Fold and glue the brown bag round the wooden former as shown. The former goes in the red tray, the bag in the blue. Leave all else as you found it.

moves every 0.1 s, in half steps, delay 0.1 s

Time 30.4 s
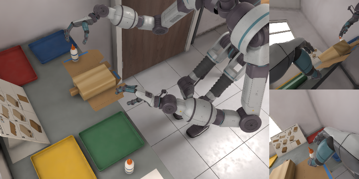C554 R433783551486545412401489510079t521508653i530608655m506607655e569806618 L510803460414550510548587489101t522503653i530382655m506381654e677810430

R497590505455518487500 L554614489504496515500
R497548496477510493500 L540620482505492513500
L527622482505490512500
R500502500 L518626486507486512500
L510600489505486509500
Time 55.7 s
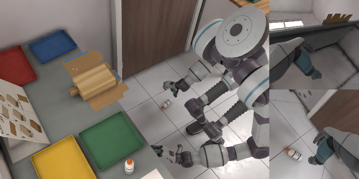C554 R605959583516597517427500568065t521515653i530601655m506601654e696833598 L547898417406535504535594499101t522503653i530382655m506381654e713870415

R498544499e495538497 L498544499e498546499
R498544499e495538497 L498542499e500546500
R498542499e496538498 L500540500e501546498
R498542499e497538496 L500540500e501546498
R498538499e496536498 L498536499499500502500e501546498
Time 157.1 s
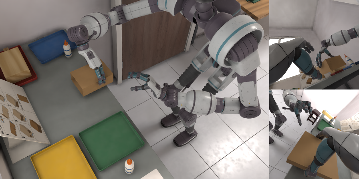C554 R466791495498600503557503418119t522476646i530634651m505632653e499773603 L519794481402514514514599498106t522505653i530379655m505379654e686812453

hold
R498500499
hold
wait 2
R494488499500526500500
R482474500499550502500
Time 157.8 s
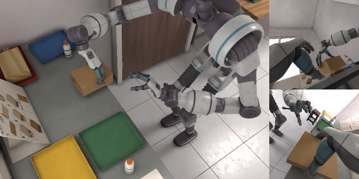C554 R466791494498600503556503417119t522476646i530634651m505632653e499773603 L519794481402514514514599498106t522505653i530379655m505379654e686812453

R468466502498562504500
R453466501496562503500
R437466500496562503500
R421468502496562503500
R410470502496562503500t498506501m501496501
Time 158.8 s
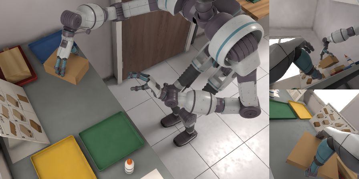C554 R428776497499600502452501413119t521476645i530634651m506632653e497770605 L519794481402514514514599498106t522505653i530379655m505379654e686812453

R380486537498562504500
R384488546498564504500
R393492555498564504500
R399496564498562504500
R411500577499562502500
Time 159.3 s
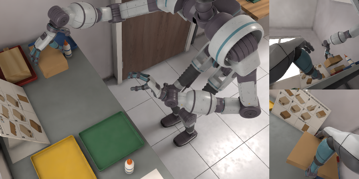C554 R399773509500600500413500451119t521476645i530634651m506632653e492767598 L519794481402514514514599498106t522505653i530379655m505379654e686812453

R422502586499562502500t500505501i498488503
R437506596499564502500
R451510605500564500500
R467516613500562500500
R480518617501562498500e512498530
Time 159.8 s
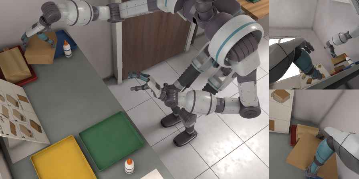C554 R383775532501600498400501505119t522476645i529633651m506632653e491766597 L519794481402514514514599498106t522505653i530379655m505379654e686812453

R496522616503562499500
R508524611503562499500
R514528598504558497500
R518532582502556496500
R516536559504554495500
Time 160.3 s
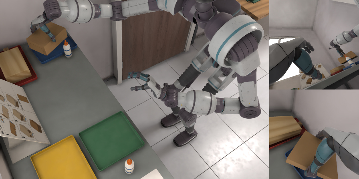C554 R383780560501600497416503555119t522476645i529633651m506632653e496768604 L519794481402514514514599498106t522505653i530379655m505379654e686812452

R513538537504548495500
R507546517504530497500
R504554506e509514495
R502552501e510512503
R499540502
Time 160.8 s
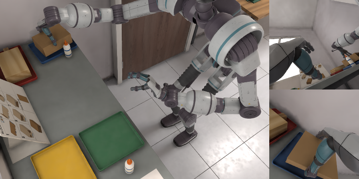C554 R386792566502600497435504576119t522476645i529633651m506632653e498772602 L519794481402514514514599498106t522505653i530379655m505379654e686812453

R500530500
R500518500t503504502i500491503m500497500
Rt498501501i500497501m500499500
Rt499500500i500501500m500501500
R500508500t499500500m500501500
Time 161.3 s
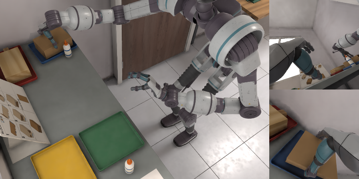C554 R386797566502600498435503576119t522474645i529633651m506632653e499774602 L519794481402514514514599498106t522505653i530379655m505379654e686812453

Rt498500499i500500499m500501499
Rt498499499i500499499m500501499
Rt505496497i500501498m500503497
Rt503492496i500509494m500509494
Rt498493496i501512492m500512493
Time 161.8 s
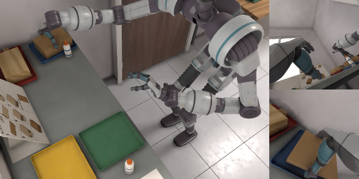C554 R386798566502600498435503576119t524470642i529637648m506636650e499774602 L519794481402514514514599498106t522505653i530379655m505379654e686812453

Rt497496497i501509494m500510494
Rt498501500i500504498
Rt500502501
Rt500500501
Rt500501501i500499501
hold
R500496500t500501500
R500474500
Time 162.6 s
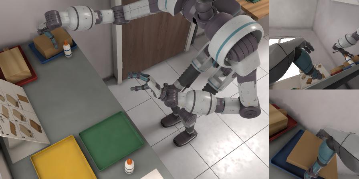C554 R386798566502600498435503576119t521469642i530646643m506646644e499774602 L519794481402514514514599498106t522505653i530379655m505379654e686812453

R501450498t500498499i500502499m500502499
R502434487497500505500t500494496i500506495m500505495
R507432472492500512500i500507494m500507494
R512432452486500520500
R517434439483500525500t500498498e508514493
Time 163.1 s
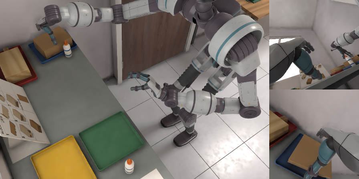C554 R386786564498600495434502575119t521464639i530650640m506651640e497772602 L519794481402514514514599498106t522505653i530379655m505379654e686812453

R518434431481500529500e510518489
R516436435480500528500e507518486
R510460456487500518500
hold
hold
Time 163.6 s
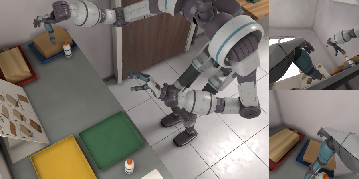C554 R389770548476595481434498575119t521463637i530653637m506654638e499776599 L519794481402514514514599498106t522505653i530379655m505379654e686812453

hold
hold
hold
hold
hold
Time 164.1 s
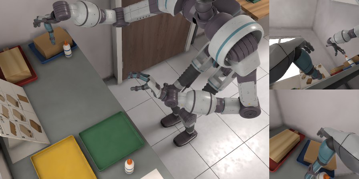C554 R389770548476595481434498575119t521463637i530653637m506654638e499776599 L519794481402514514514599498106t522505653i530379655m505379654e686812453

hold
hold
hold
hold
hold
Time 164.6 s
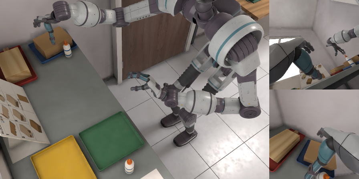C554 R389770548476595481434498575119t521463637i530653637m506654638e499776599 L519794481402514514514599498106t522505653i530379655m505379654e686812453

hold
hold
hold
hold
hold
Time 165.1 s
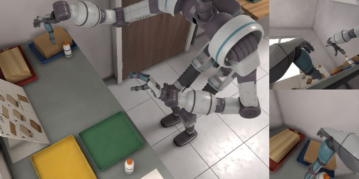C554 R389770548476595481434498575119t521463637i530653637m506654638e499776599 L519794481402514514514599498106t522505653i530379655m505379654e686812453

done
